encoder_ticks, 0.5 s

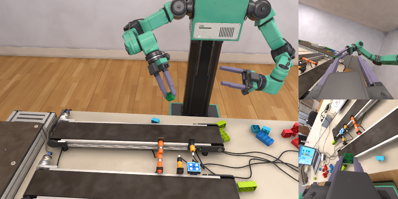R joints 30 63 -20 94 -93 61 -135, 550 -232 194, 58 43 -70, -34 -65 -68, 31. L joints 25 37 -29 99 143 -52 -58, 474 -17 240, 12 -96 25, -90 0 44, 60. Torso joints 680. Camera 1270 -260 752, -77 -6 -63, -7 100 0
2391,2769,1818,3117,986,2744,512,31,2338,2469,1716,3177,3674,1461,1388,60,680

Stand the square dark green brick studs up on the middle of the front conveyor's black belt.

2506,2736,1718,3020,792,2778,397,21,2338,2468,1716,3176,3674,1460,1387,60,680
